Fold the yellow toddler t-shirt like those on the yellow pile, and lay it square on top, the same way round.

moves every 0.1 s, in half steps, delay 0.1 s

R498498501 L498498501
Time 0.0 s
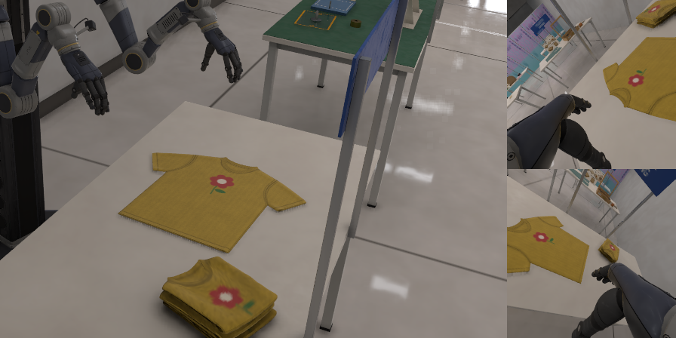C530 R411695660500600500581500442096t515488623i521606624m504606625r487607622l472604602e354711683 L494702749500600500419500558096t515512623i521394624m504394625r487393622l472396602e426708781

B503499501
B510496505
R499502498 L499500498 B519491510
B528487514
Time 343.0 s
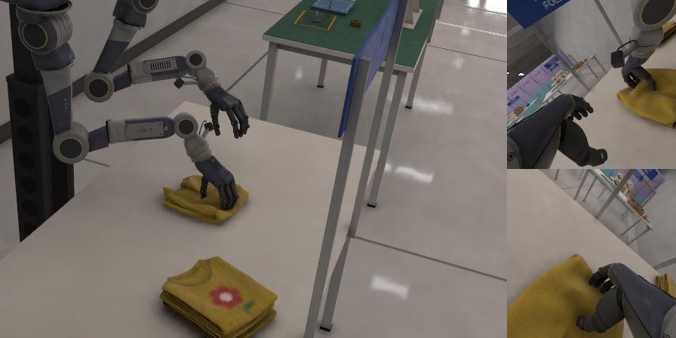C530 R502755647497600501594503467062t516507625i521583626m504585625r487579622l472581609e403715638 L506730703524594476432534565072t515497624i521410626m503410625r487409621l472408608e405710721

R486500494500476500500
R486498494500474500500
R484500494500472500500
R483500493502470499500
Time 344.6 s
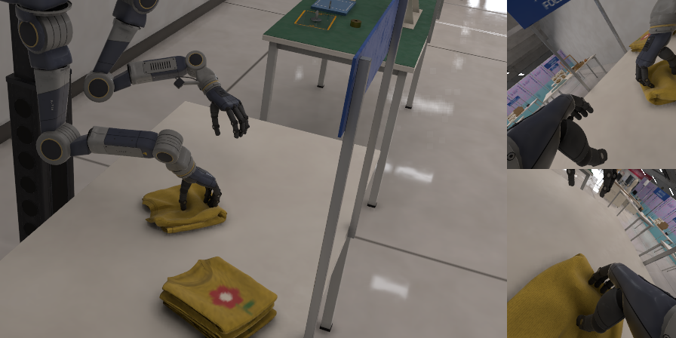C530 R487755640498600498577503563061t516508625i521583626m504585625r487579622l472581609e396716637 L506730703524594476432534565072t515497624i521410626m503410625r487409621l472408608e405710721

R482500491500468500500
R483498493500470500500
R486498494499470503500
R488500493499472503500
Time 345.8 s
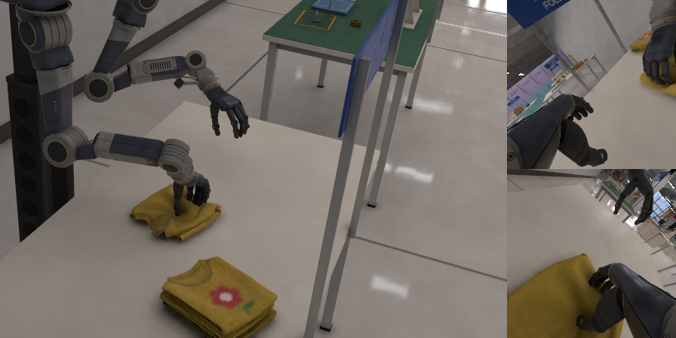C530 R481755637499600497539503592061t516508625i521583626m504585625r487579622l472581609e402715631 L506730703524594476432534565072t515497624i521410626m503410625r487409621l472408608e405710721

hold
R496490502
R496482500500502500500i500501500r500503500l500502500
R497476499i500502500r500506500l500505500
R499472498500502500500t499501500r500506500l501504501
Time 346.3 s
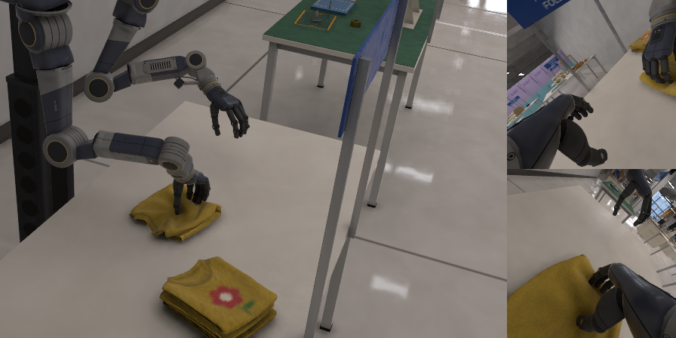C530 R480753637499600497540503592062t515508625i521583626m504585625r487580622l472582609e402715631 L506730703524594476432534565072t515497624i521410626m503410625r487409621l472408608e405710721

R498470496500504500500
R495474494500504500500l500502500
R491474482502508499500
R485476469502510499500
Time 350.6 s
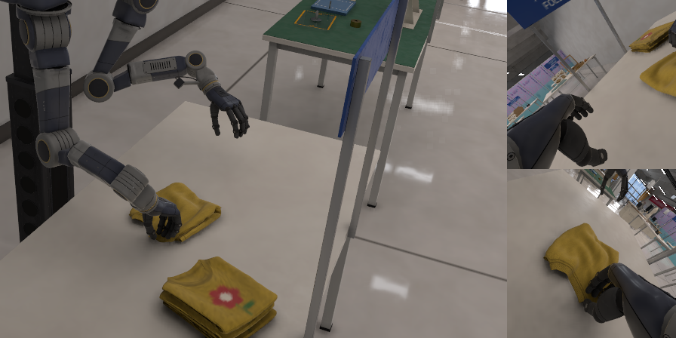C530 R466757603500600500560500580005t516540622i521559624m504560624r487559622l472560609e398715629 L506730703524594476432534565072t515497624i521410626m503410625r487409621l472408608e405710721

Rt500506498i500497499l500499500
Rt499487504i500506502m500503501r501504500l500504500
Rt499486504i500507502m499504502r501506500
Rt499494503i500502502m500499502r500495500l500496500
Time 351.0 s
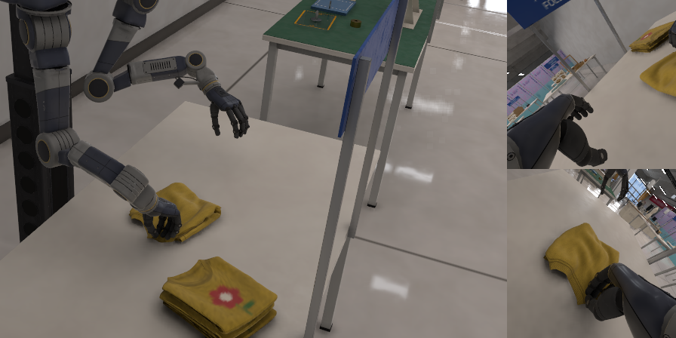C530 R466757603500600500560500580009t515536623i521559624m504561624r488561622l472563609e398715630 L506730703524594476432534565072t515497624i521410626m503410625r487409621l472408608e405710721

R499500503i500499501r500495500l500495500
R500500504t500504500i500497500m500495500
R501502506t500504500i500496500m500494499r500494500l501495500
Rt500504500i500496500l501495500
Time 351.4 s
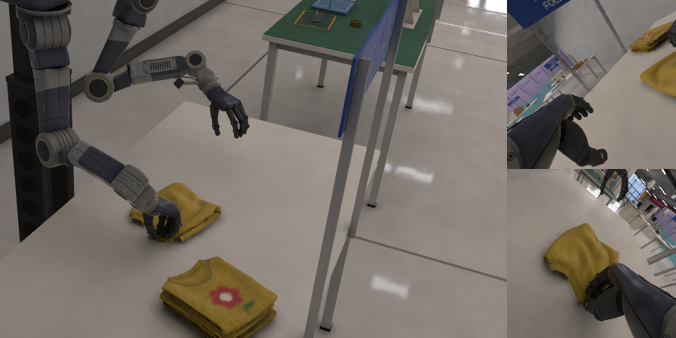C530 R466757603500600500560500580004t515538624i521557625m504556625r488555622l472557609e398715630 L506730703524594476432534565072t515497624i521410626m503410625r487409621l472408608e405710721

R500500504m500495500r500495500l501495500
Rt500504500i500496500m500496500r500495499l500495500
Rt500504500i500496500m500496500l500496500
Rt500504500i500496500m500495500r500497500
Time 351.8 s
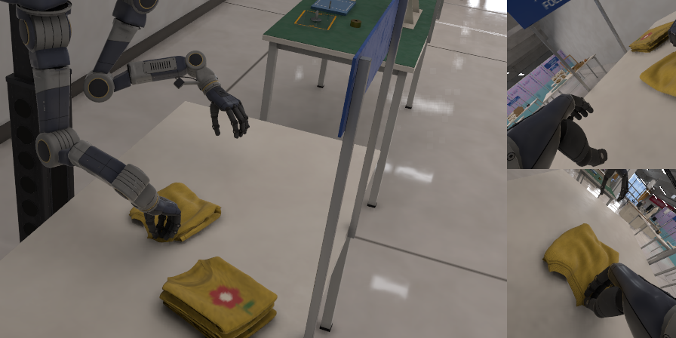C530 R466756604500600500560500580000t515541624i521553625m504551625r487548621l472550609e398715630 L506730703524594476432534565072t515497624i521410626m503410625r487409621l472408608e405710721

Rt500505500i500495499m500495500
Rt500506500i500495499
Rt501508498m500498499
Rt502519492i499490496m500495497
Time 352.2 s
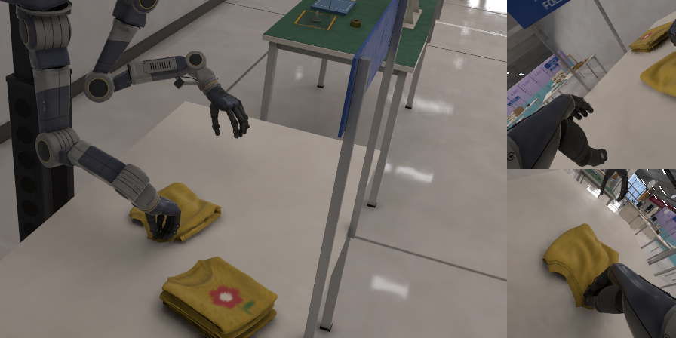C530 R466756604500600500560500580000t515542626i521551626m504548626r487547622l473549609e398715630 L506730703524594476432534565072t515497624i521410626m503410625r487409621l472408608e405710721

R499500503t503531486i498483492m501492495
R499490503t504532485i498481491m501491495
R498478505i498481492
R501468506m501492496
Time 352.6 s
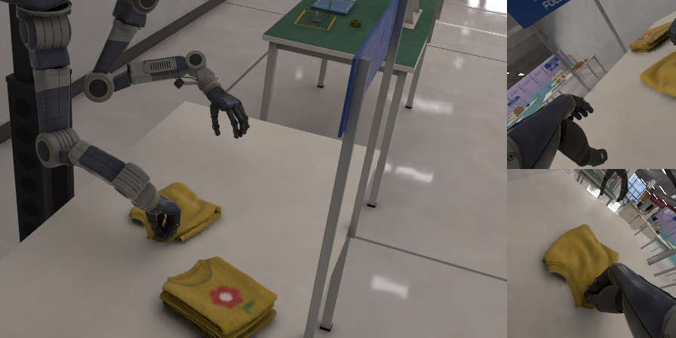C530 R466754604500600500560500580000t513548624i520552626m502547625r487547622l473549609e398715630 L506730703524594476432534565072t515497624i521410626m503410625r487409621l472408608e405710721

R502462508i499480491
R505456511
R505456515t506528487
R507460519
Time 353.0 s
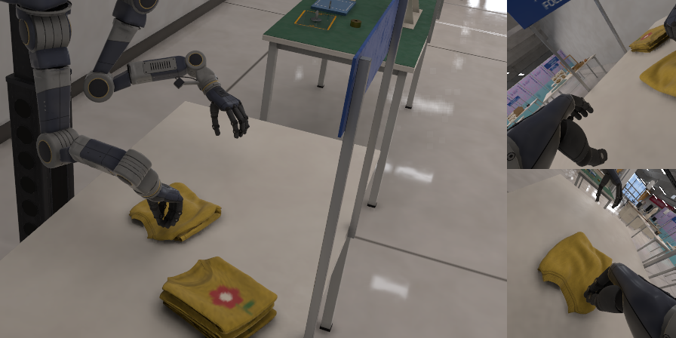C530 R467745606500600499560500580000t513548624i521552626m502547625r487547622l473549609e399715629 L506730703524594476432534565072t515497624i521410626m503410625r487409621l472408608e405710721

R508462521t502495500i500499499m502504500r500504500l500504500
R507470519
R505478515t502496500i500498499l500503500
R503488510t503518492i499487495m501497498
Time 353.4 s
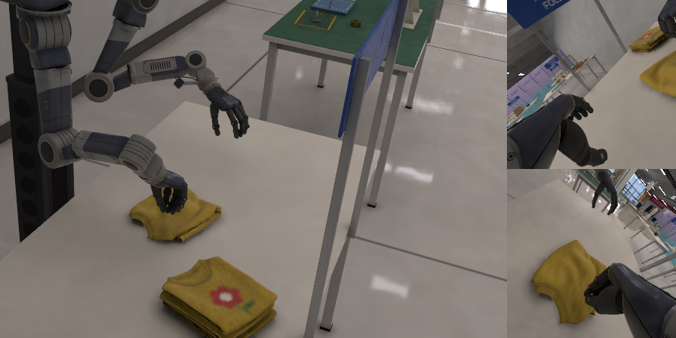C530 R469739610500600500560500580000t515544624i521553626m504549625r487550622l473553609e400714628 L506730703524594476432534565072t515497624i521410626m503410625r487409621l472408608e405710721

Rt504527487i498482493m500494497
hold
Rt503519491i497486494m500495498
Rt502509496i496492497m501497499
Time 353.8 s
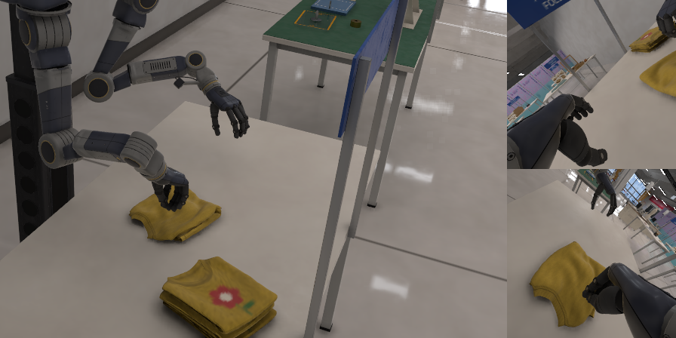C530 R469738610500600500560500580000t514551622i524549625m503549625r487551622l473553609e400714628 L506730703524594476432534565072t515497624i521410626m503410625r487409621l472408608e405710721

R498498501t502507497i496494497m501498499
Rm501497498
hold
Rt504513494i498489495m501495497
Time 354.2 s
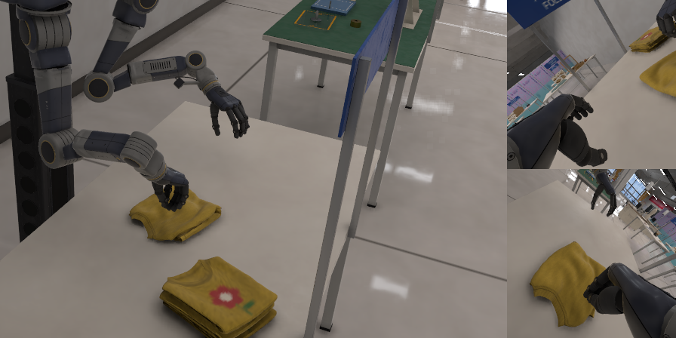C530 R469738610500600500560500580000t513550622i521551626m503550625r487551622l473553609e400714628 L506730703524594476432534565072t515497624i521410626m503410625r487409621l472408608e405710721

Rt504516492i498487494m501494497
Rt504517492i498486494
Rt505518491m501493497
hold
Rt505515493i501486494m501493497
Rt505514494i501487495m502494497
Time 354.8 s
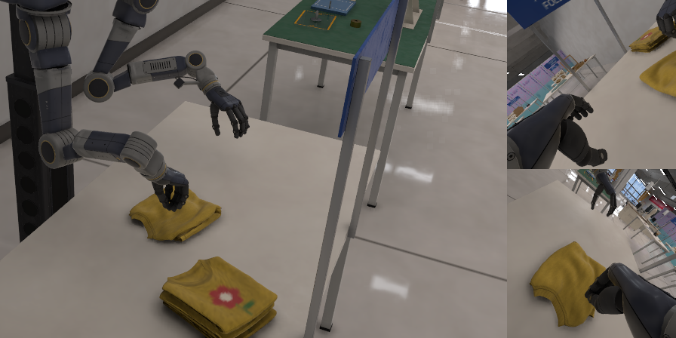C530 R469738610500600500560500580000t512550622i519552626m503551625r487551622l473553609e400714628 L506730703524594476432534565072t515497624i521410626m503410625r487409621l472408608e405710721

Rt505513494i501487495
hold
hold
Rt504513494m500494497
hold
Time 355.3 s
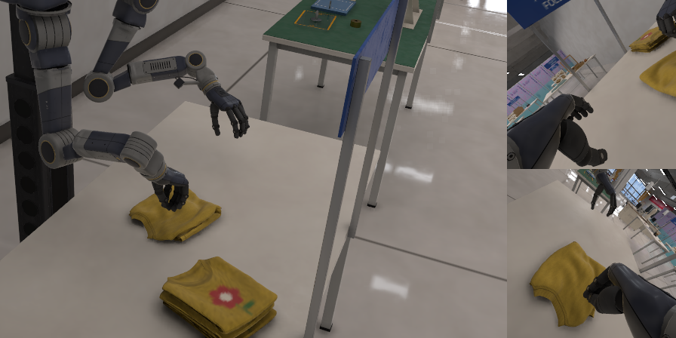C530 R469738610500600500560500580000t514551622i522550626m504551625r487551622l473553609e400714628 L506730703524594476432534565072t515497624i521410626m503410625r487409621l472408608e405710721

hold
Rt504512495i498490496
Rt504511495
Rm501495498
Rt503509496i498491496
hold
Rt503509496
Rt504510495
Rt504511495i498490496
Rt504512495
Rt504513494i498489495m501494497
Rt504511495i498490496
Rt504510496m501495498
Rt504511495m501495497
Rt504510496m501495498
Rt504509496i499491496
Rt504510496i499490496
Rt504509496i499491496
hold
Rt503509496
Rt503511495i498491496m501495497
Rt503512495i498490496
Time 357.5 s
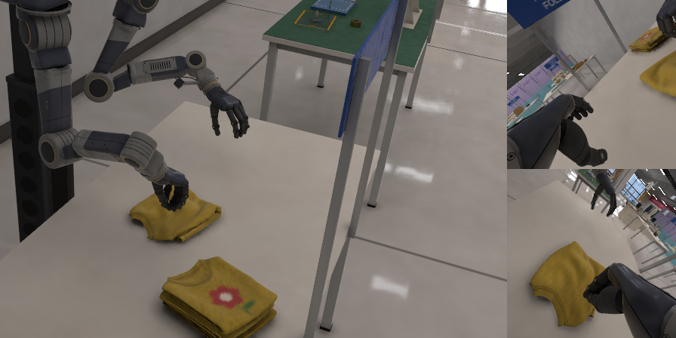C530 R469738610500600500560500580000t514551622i523550625m504551625r487551622l473553609e400714628 L506730703524594476432534565072t515497624i521410626m503410625r487409621l472408608e405710721

hold
Rt504513493i498489495m501494497
Rt503511495i498490496m501494497
hold
Rt504514493i497489495m501493497
Rt503513494i497490495m500494497
Rt503512494
Rt504513494i498489496
Rt505514493i499489495
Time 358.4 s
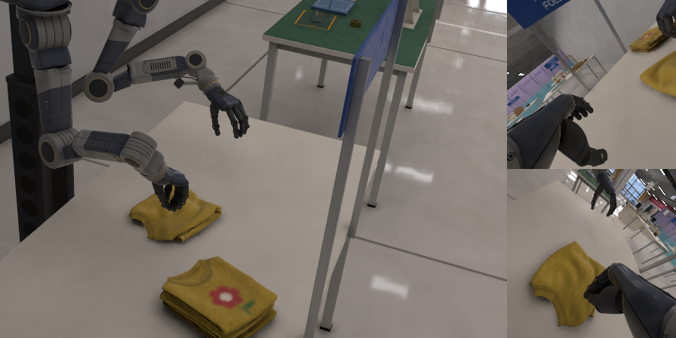C530 R469738610500600500560500580000t513551621i521550625m503551625r487551622l473553609e400714628 L506730703524594476432534565072t515497624i521410626m503410625r487409621l472408608e405710721

Rt504512494i499490495m502494497
R498502501t504508496i499492496m501496498r500501500l500501500
R496506497502500499500t503497500i499500499m501502499r500506500l499506501
R493512495504500498500t502483503i499512501m500507499r500511500l499511500
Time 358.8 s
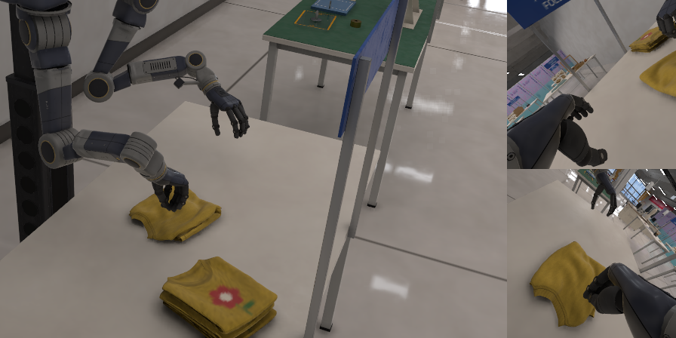C530 R469739610500600500560500580000t513551621i522550625m503551625r487552622l472554609e400715629 L506730703524594476432534565072t515497624i521410626m503410625r487409621l472408608e405710721

R492518493503500496500t502476503i500516501m500513500r500515500l499513500
R492522493503500496500i500515501m500510501l499510500
R492526493505500497500i499509500m501510501l501507500
R492528493505500497500
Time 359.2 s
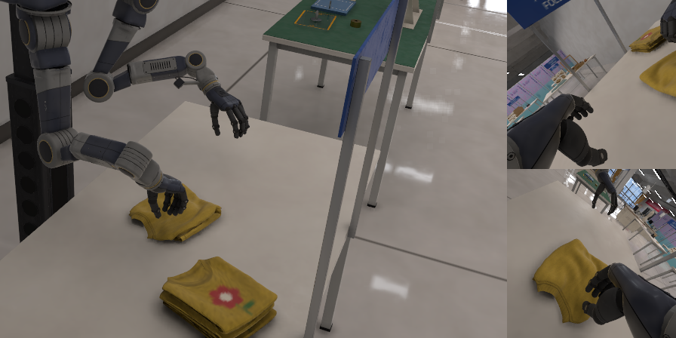C530 R468744608503600504560496580021t515528624i522566626m504563625r487567622l471568610e399715630 L506730703524594476432534565072t515497624i521410626m503410625r487409621l472408608e405710721

R493530495503500496500
R494530496503500496500
R494530496
R495528498
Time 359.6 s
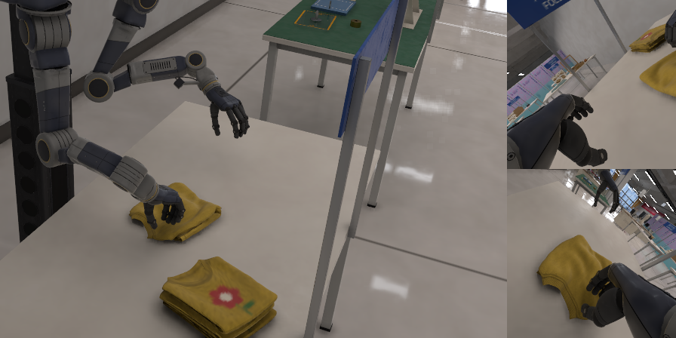C530 R467751607505600506560492580025t515527624i521567625m504567625r487567622l472569609e397715631 L506730703524594476432534565072t515497624i521410626m503410625r487409621l472408608e405710721

R496526502
R498524501
R498518501
R498512501
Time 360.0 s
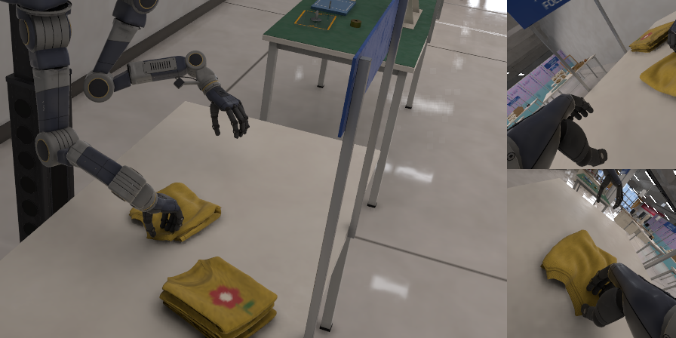C530 R467756607505600506560492580025t515527624i521567625m504567625r487567622l472569609e397715631 L506730703524594476432534565072t515497624i521410626m503410625r487409621l472408608e405710721

R497510499
Rm499500501
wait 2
Ri501501501m500501502r500501500
hold
Rt500504500i500496500m500497501r500495500l500495500
Ri500494500m500496500
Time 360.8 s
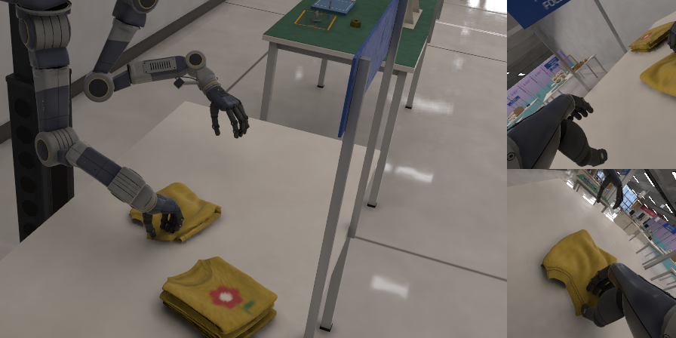C530 R467756607506600506560492580025t515527624i521566626m504567625r487567622l472569609e397715631 L505730703524594476432534565072t515497624i521410626m503410625r487409621l472408608e405710722

Rt500504500m500496500r500495500l500495500
Ri500498500m500500501r500495500l500496500
R495510498t501512497i500493498m500498500r500496500l500496500
Rt502522492i499488495m500495498r500496500l500496500
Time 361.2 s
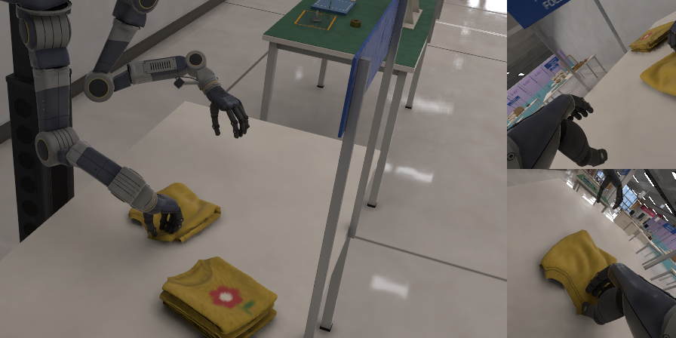C530 R467756607506600506560492580017t515531624i521563626m504563625r487561622l472563609e397715631 L506730703524594476432534565072t515497624i521410626m503410625r487409621l472408608e405710722

Rt502524490i499486495m500493498
Rt501515494r500498500l500498500
Rt501506498i500494499m500499501
R497506499t501504499m500500501r500499500l500499500
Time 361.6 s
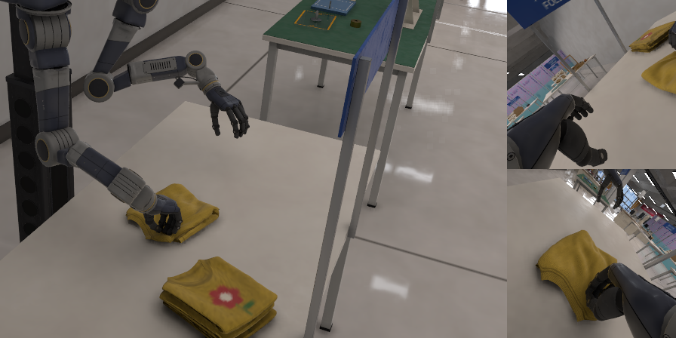C530 R466756607506600506560492580000t516547619i520556624m504557622r487557621l472559609e397715631 L506730703524594476432534565072t515497624i521410626m503410625r487409621l472408608e405710721

Rt499486505i501506502m500504503r500505500l500504500
Rt499493505i501500502m500500503r500496500l500494500
hold
Rt500501502i500498501m500498502r500496500l501494500
Rt500504500i500496500m500497501r500495500l501493499
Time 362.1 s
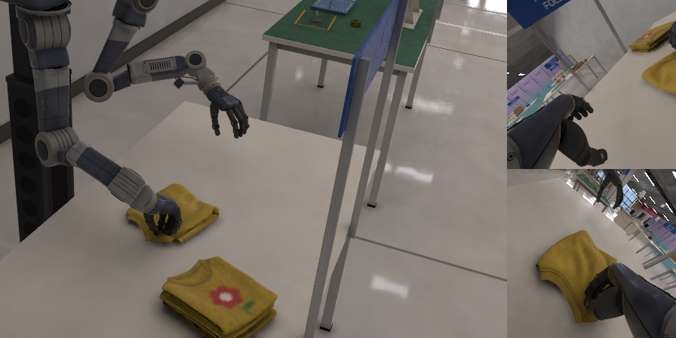C530 R467756607506600506560492580001t515540624i521555625m504557624r487554622l472554610e397715631 L505730703524594476432534565072t515497624i521410626m503410625r487409621l472408608e405710721

Rt500505500i500495500m500497501r500495500
Rt500506500m500502501
Ri500494499r500496500
Rt501504498i500497499m500499500
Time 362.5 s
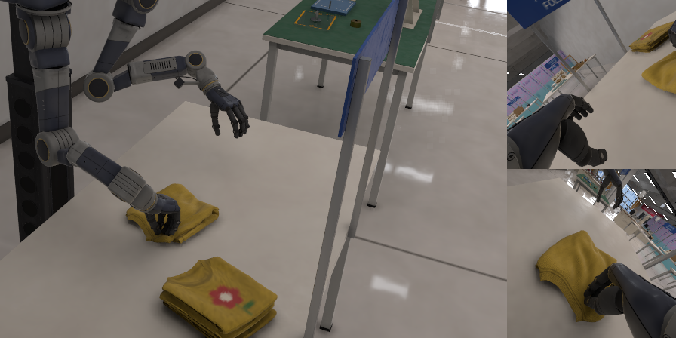C530 R467756607506600506560492580000t515543625i521552626m504555624r487549622l472549609e397715631 L506730703524594476432534565072t515497624i521410626m503410625r487409621l472408608e405710722

Rt502516494i499490496m500494499
Rt503526489i498485494m500491498
Rt504531486i498484493m500492498
hold
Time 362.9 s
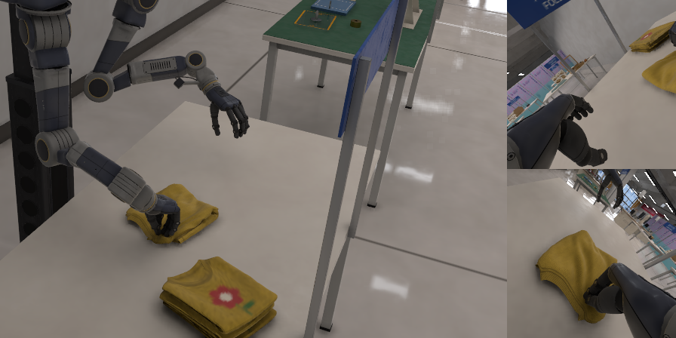C530 R466756606505600506560492580000t513547624i521547625m504550623r487547622l472549609e397715631 L506730703524594476432534565072t515497624i521410626m503410625r487409621l472408608e405710722

Rt506526487
Rt506527487i498485493m501494498
hold
R498504501
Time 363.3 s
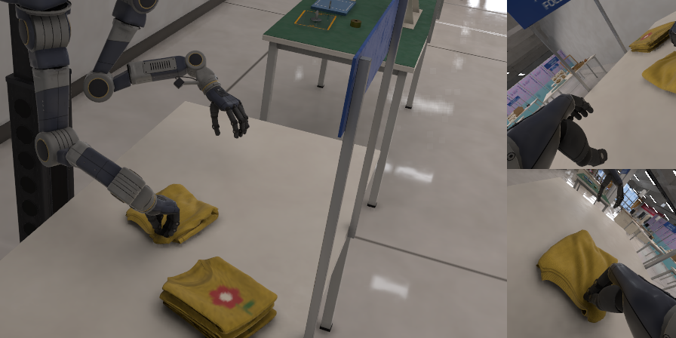C530 R466756606505600506560492580000t512549623i521547624m504550624r487547622l472549609e397715631 L506730703524594476432534565072t515497624i521410626m503410625r487409621l472408608e405710722

R497500504
R497492504
R498486505m500494497
R500480504
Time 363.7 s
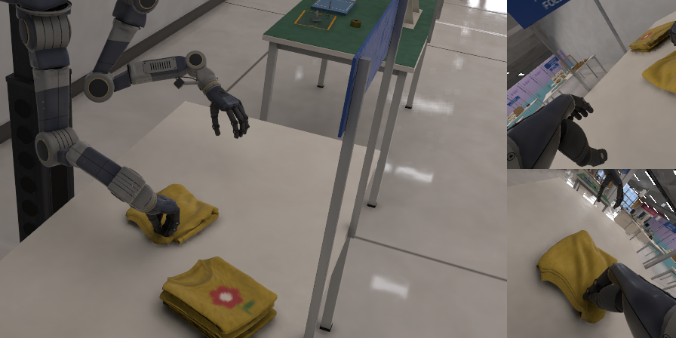C530 R466755607505600506560493580000t513550623i522546624m505549624r487547622l472549609e397716631 L506730703524594476432534565072t515497624i521410626m503410625r487409621l472408608e405710721

R500478504
R500478504
R500482504
R499486503
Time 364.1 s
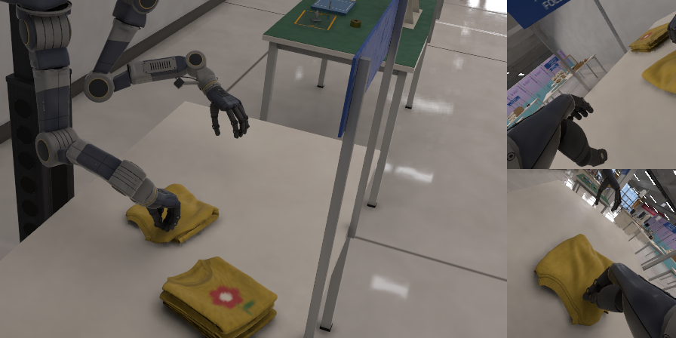C530 R467751607505600506560493580000t513551623i522546624m504549624r487547622l472549609e397715631 L506730703524594476432534565072t515497624i521410626m503410625r487409621l472408608e405710721

hold
Rt502494501i499504501m500501501r500504500l500503500
R498498501t502492501l500504500
hold
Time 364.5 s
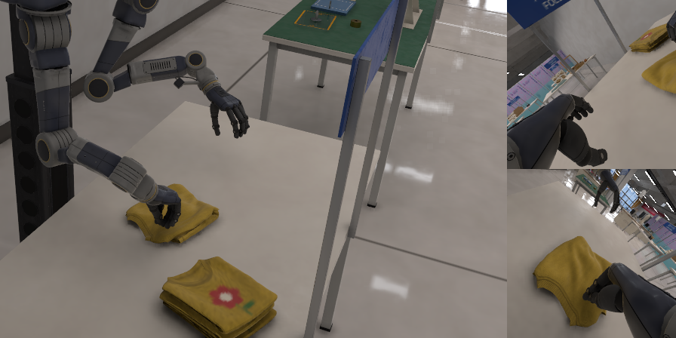C530 R467750607505600506560493580000t513549623i522547625m504550624r487549622l473550609e397715631 L506730703524594476432534565072t515497624i521410626m503410625r487409621l472408608e405710721

Rt504508496i499496498m500497499
Rt505520490i499490495m501495497
Rt505522490i499490495m501494497
Rt505520491
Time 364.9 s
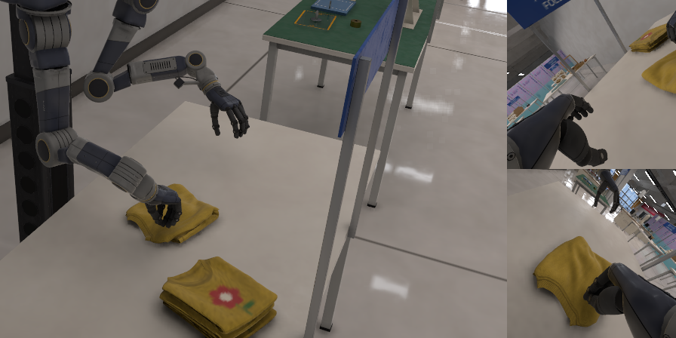C530 R466750607505600506560493580000t513550622i522545623m504549624r487551622l472553609e397715631 L506730703524594476432534565072t515497624i521410626m503410625r487409621l472408608e405710721

Rt504519490
Rt503514494i497495498m500495498
Rt503512494i497496498
hold
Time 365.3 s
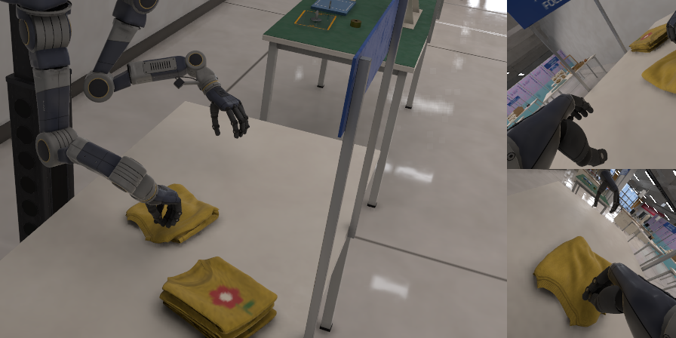C530 R467750607505600506560493580000t514551622i522546624m504550625r487551622l472553609e397715631 L506730703524594476432534565072t515497624i521410626m503410625r487409621l472408608e405710721

Rt503509496i498496498m500496498
Rt503511495i498494498m500495498
Rt504512494i498494497
Rt504509496i499495498m501496498
Rt504505498i500497499m501497499
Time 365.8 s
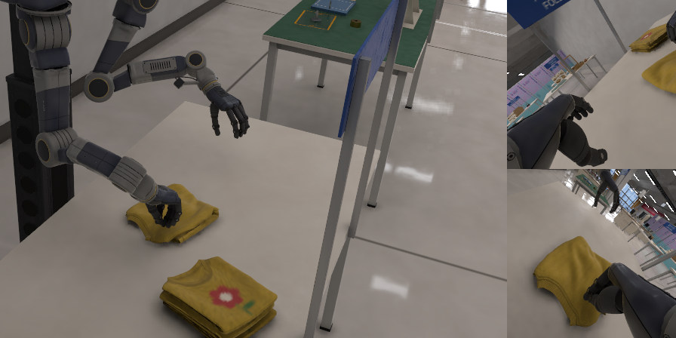C530 R466750607505600506560493580000t512551622i520546624m504550625r487551622l472553609e397715631 L506730703524594476432534565072t515497624i521410626m503410625r487409621l472408608e405710721

Rt505510496i500495498m501496498
hold
Rt504507497i499496498m500497498
Rt504509496i499496498m500496498
Rt504511495i499495497
Rt504513494i499493497m501495498
Rt505514494i499493497
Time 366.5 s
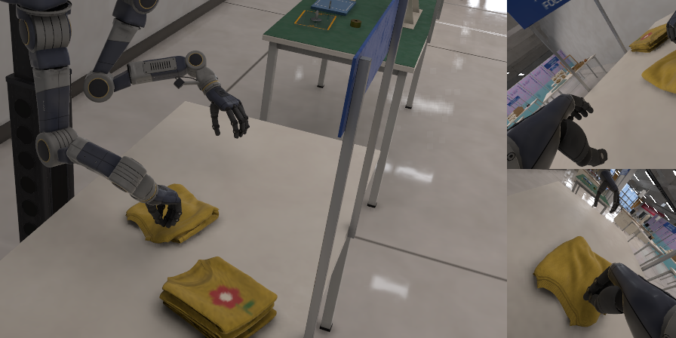C530 R466750607505600506560493580000t513551622i521546624m504550625r487551622l472553609e397715631 L506730703524594476432534565072t515497624i521410626m503410625r487409621l472408608e405710721

Rt505515493i499492497
Rt504512494i499494497
Rt504510495i499495497m500496498
Rt504509496i499495498
Rt505515493i499492497m500494498
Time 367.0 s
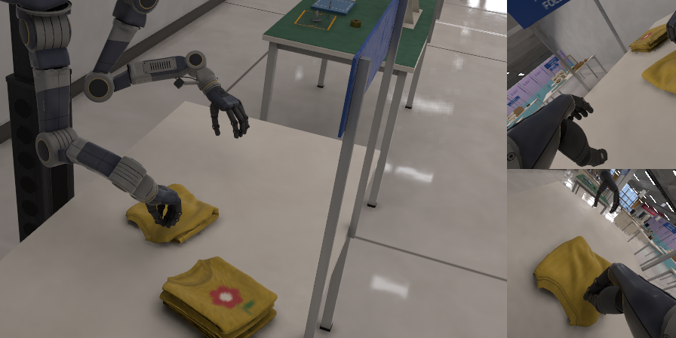C530 R466750607505600506560493580000t512551622i521546624m504550625r487551622l472553609e397715631 L506730703524594476432534565072t515497624i521410626m503410625r487409621l472408608e405710721

Rt505516492i499491496m501494497
Rt504509496i500495497m501496498
Rt504505499i500498499m501497499
Rt505513494i499494497m501495498
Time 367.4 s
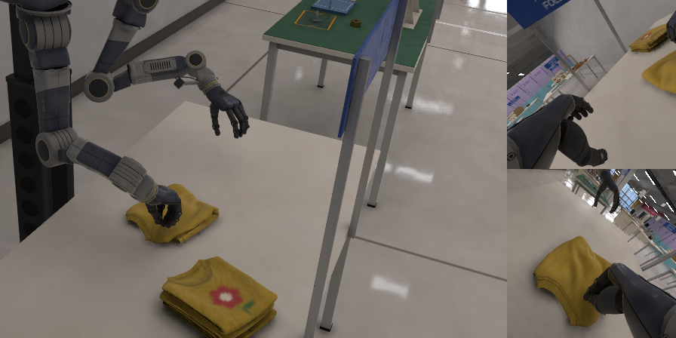C530 R467750607505600506560493580000t513551622i521546624m504550625r487551622l472553609e397715631 L506730703524594476432534565072t515497624i521410626m503410625r487409621l472408608e405710721

Rt505515493i499493497
Rt504510496i499495498m501496498
Rt504511495i499494498m500495498
hold
Rt504508497i499496498m500496498
Rt504502499i500498499m501498499
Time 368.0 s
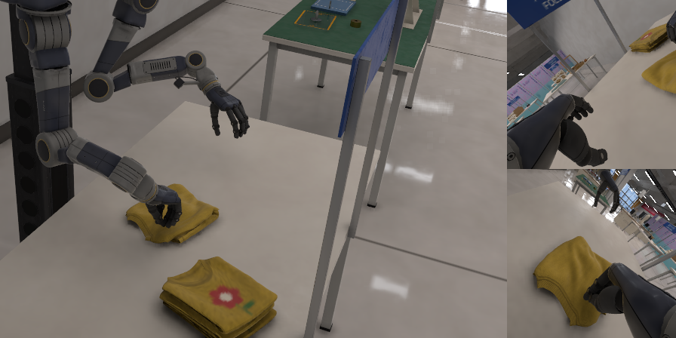C530 R466750607505600506560493580000t512551622i520547624m503550625r487551622l472553609e397715631 L506730703524594476432534565072t515497624i521410626m503410625r487409621l472408608e405710721

Ri500499499
Rt504503499
Rt504505498i500498499m500498499
Rt504506498m500497499
Rt504505498m500498499
Rt504504499i500499499
Rt503503499i500500499
hold
R500500500500510500500t503499500i500506502m500502500r500504500l499504501
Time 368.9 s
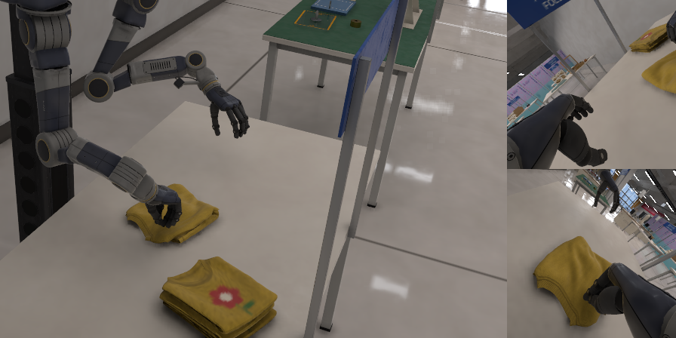C530 R466750607505600506560493580000t512549622i521546624m504550625r487551622l472553609e397715631 L506730703524594476432534565072t515497624i521410626m503410625r487409621l472408608e405710721

R499498498500524500500t503484503i501516503m500512502r500512501l498511502
R498498496498532501500t503473503i501523502m499524503r500523500l499520501
R498500496498534501500i501525501m499525501r500518500l501521500
R498500496500534500500t502477501i499516499m501516499
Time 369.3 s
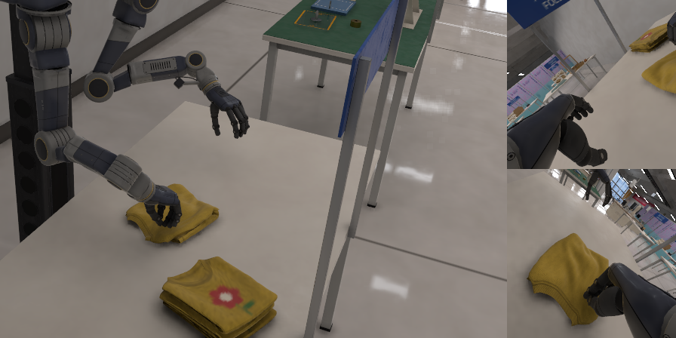C530 R467750606505600504574493567015t514533625i522560627m503566627r487567622l471567611e394716636 L506730703524594476432534565072t515497624i521410626m503410625r487409621l472408608e405710721

R498498496500532500500i499512498r500507500l501508499
R498498496500532500500
R497500499500532500500
R497500499498532501500
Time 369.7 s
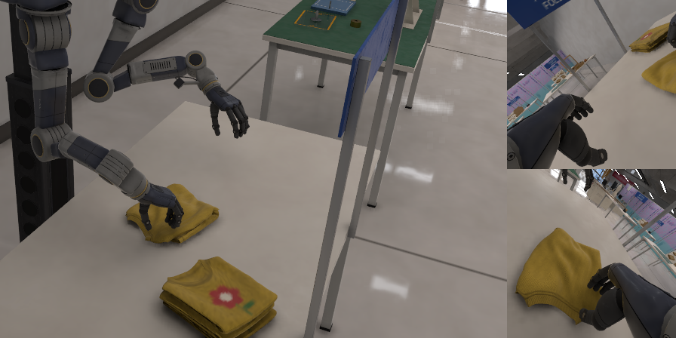C530 R467750605506600503588493546043t515518625i521575625m504576625r487577622l472578609e390717642 L506730703524594476432534565072t515497624i521410626m503410625r487409621l472408608e405710721

R499498498498534501500
R498498496500534500500
R499498498500532500500
R499498498498532501500
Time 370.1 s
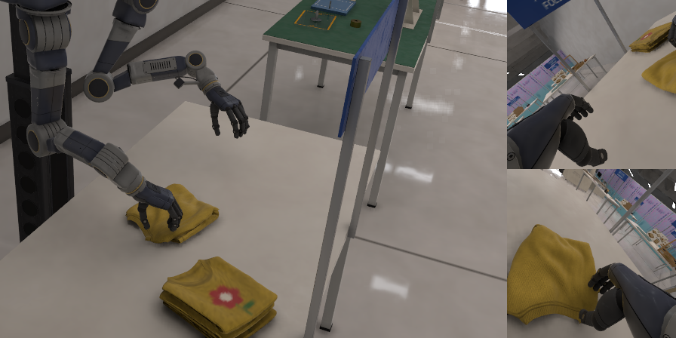C530 R466750605506600502597494522044t515517625i521576625m504576625r487577622l472579609e386717647 L506730703524594476432534565072t515497624i521410626m503410625r487409621l472408608e405710721

R499500498498532501500
R499500498500532500500
R499500498500532500500
R497500499500532500500
